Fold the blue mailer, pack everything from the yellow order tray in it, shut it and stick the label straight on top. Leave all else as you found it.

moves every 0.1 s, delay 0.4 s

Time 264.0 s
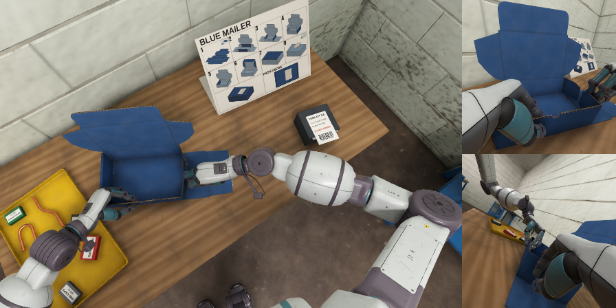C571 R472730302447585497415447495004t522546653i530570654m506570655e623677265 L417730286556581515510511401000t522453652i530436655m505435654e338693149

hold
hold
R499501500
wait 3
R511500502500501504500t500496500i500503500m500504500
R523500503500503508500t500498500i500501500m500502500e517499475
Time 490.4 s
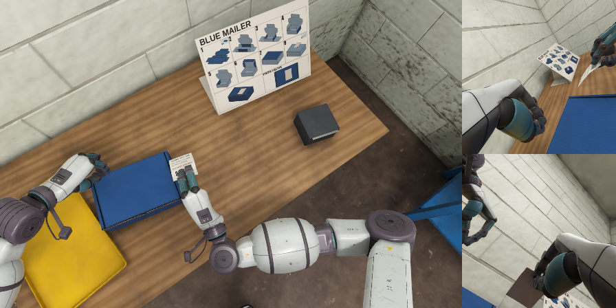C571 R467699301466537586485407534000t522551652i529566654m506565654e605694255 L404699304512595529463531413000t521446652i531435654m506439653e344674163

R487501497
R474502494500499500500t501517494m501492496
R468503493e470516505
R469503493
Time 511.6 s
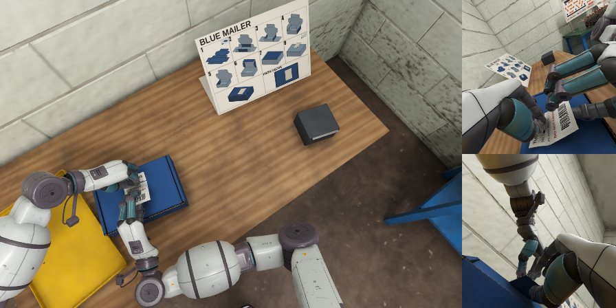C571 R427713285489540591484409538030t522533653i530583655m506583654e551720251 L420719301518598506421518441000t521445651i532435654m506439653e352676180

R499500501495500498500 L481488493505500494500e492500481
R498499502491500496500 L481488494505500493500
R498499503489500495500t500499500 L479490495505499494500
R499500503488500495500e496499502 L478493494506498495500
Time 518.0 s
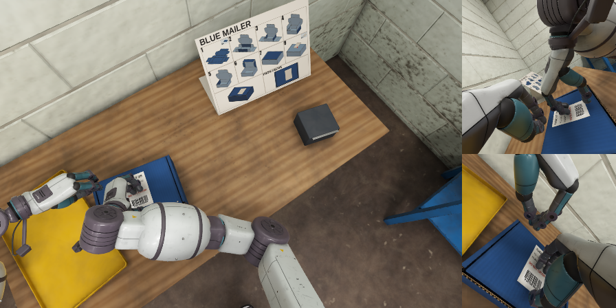C571 R426718287526596503462507592048t521524653i530593654m506592654e525714254 L397706294536588531433547443000t521445651i532435654m506439653e345679155

Ri500505501 L499507499
L498513497500501499500
L497516496501500499500
R500504501499500500500i501505501 L496515496501500499500
R501504501498500503500e506501501 L497515496501500499500
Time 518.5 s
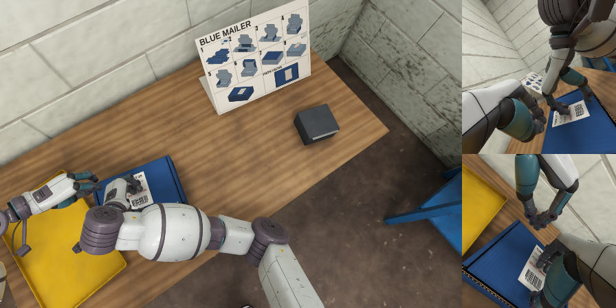C571 R426718286526596503461507592050t521523653i530594654m506593654e525714254 L397706294536588531433547443000t521445651i532435654m506439653e345679155

R502504501497501506500e512501502 L498515497501500499500
R502504502497501507500e515502502 L498513498
R502504502496501508500i501504501e515502501 L499511498500500499500
R501504501496500508500 L500509499
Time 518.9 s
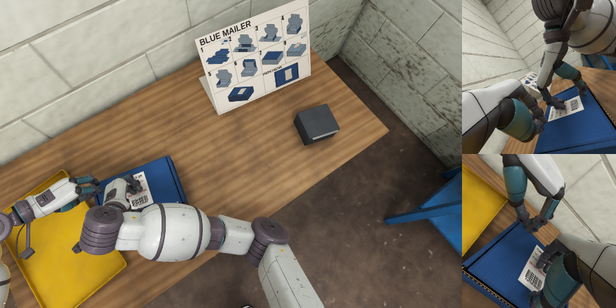C571 R426718286526597503461507592050t521523653i529594654m506593654e525714254 L396712293537587532433549444000t521445651i532435654m506439653e346683153

R501504501496500508500 L500506500
R502505501496501508500 L500505500
R502504501497501507500 L500505500
R503504499498500504500i501503501 L500504500
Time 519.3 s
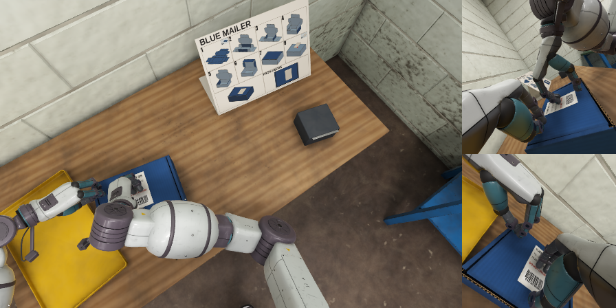C571 R427718286516599499462507592051t521523653i530594655m506593654e530715255 L395717291538587533434550444000t521445651i532435654m506439653e347685151

R503504496i500502500
R504504496
R504504496i500498500
R503504497i500496500
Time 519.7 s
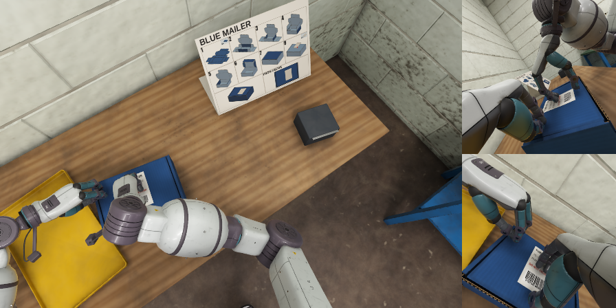C571 R427718287504600495462506592051t521523653i530595655m506593654e535718252 L395719291538586533434550444000t521445651i532435654m506439653e347686150

Ri500495500
Ri499493499
Ri499493499
R501504499i499494499 L500503501
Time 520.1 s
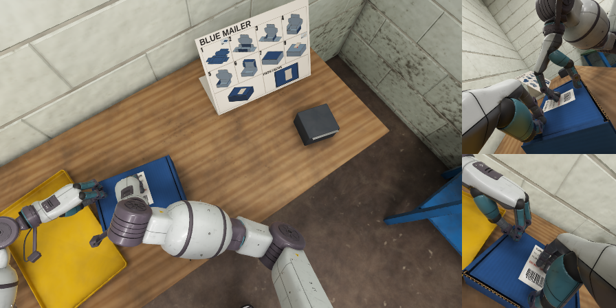C571 R428718285502600495461506592053t521523653i531599655m506593654e537719251 L395719291538586533434550444000t521444651i532435654m506439653e347686150

R503503497
R505503494i500497500 L500504501
R506503493
R506504493
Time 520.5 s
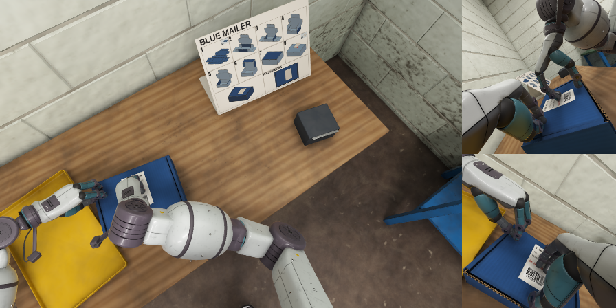C571 R428719285502600495461506592051t521523653i530594655m506593654e537719251 L395719291538586533434550444000t521444651i532435654m506439653e347686150

R505504493
R504505492
R504505492i499494499
R503504492
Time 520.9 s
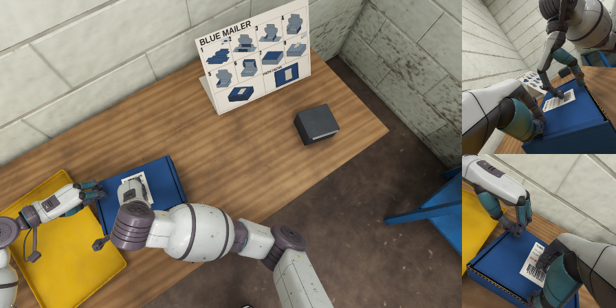C571 R430719283502600494461506592050t521522653i530593655m506593654e538720250 L395719291538586533434550444000t521444651i532434654m506439653e348687150

R502505492
R501504492
R500504492
R498503493e498500500
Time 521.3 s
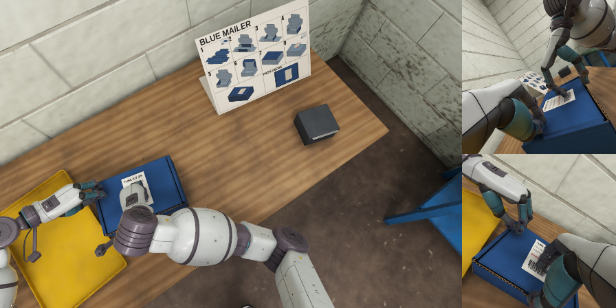C571 R432719280502600495461505592050t521522653i530594655m506593654e540721249 L395719291538586533434550444000t521444651i532434654m506439653e348687150

R495503494i501499500
R493503495i501500500
R492503497i501501501
R491503498i500502501
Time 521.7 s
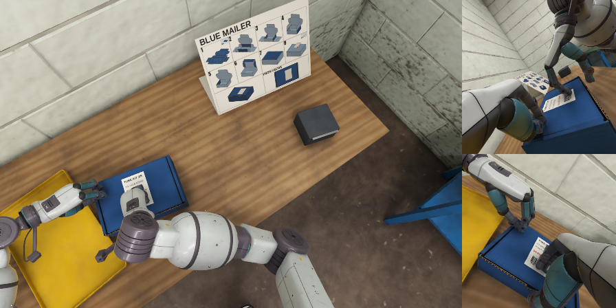C571 R432719276502600495462506592049t521522653i529591654m506593654e540722248 L395719291538586533434550444000t521444651i532434654m506439653e348687150

R491502500i500503501
R492502502i500504501
R493503505i501505501
R495503506i501506501
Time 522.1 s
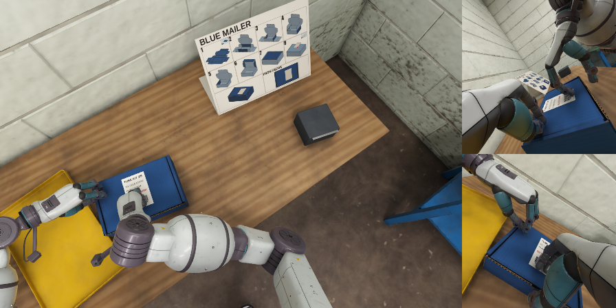C571 R430719275502600494461506592048t521523653i530589654m506593654e538722247 L395719291538586533434550444000t521444651i532434654m506439653e348687150

R496503508
R496503508i500507501
R496503508i500508500e501494508
R496503508e503491512
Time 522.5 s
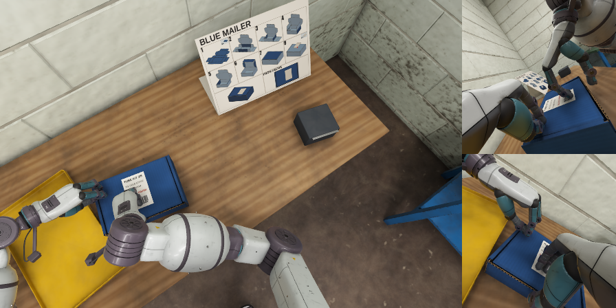C571 R427719275503600494461506592048t521523653i530589654m506593654e535722248 L395719291538586533434550444000t521444651i532434654m506439653e348687150

R497503509i500507500e503490512
R497502509e503491511
hold
hold
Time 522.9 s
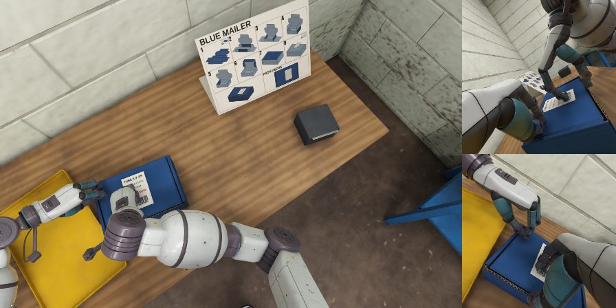C571 R425719278502600494461506592049t521523653i530591655m506593654e534720250 L395719291538586533434550444000t521444651i532434654m506439653e348687150

hold
R498503504i499503501
R497503507i499502501
R497503509
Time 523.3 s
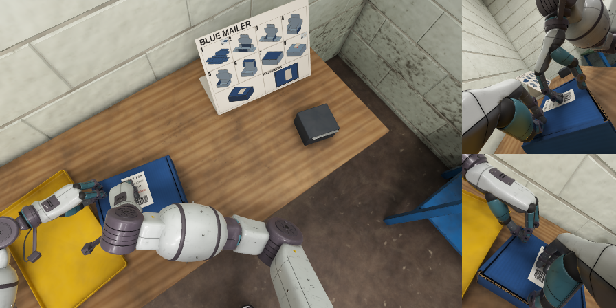C571 R424719281503600494461506592051t521523653i530595654m506593654e535716254 L395719291538586533434550444000t521444651i532434654m506439653e347687150

R497503509
R496503509i500503501
R496504509
R496504509i501503501
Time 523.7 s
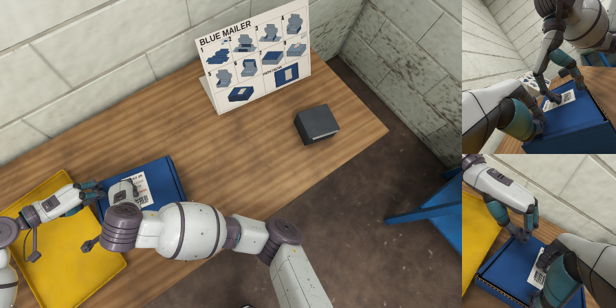C571 R423719283502600494461506592050t521523653i529594655m506593654e534716254 L395719291538586533434550444000t521444651i532434654m506439653e348687150

R497504508
R497504509i501506500
R497503509i501507500
R497503509
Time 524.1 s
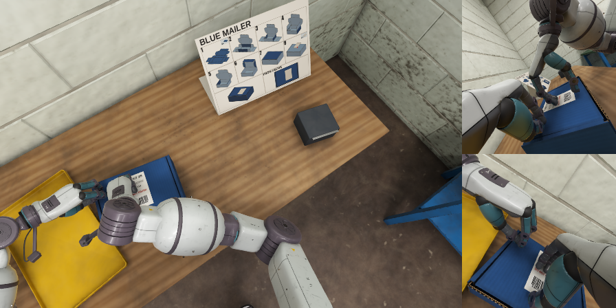C571 R422718286502600494461506592049t521523653i529591655m506593654e533715255 L395719291538586533434550444000t521444651i532434654m506439653e348687150

R497503509i500507501
R497503510e499495504
R496503510
R497503509
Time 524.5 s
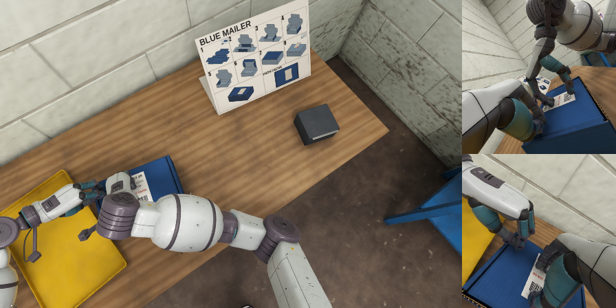C571 R421718289502600494461506592050t521523653i530592654m506593654e532714256 L395719291538586533434550444000t521444651i532434654m506439653e348687150

R497504508
R498504509i499504500
R499504509i499504500
R501503508i499503500
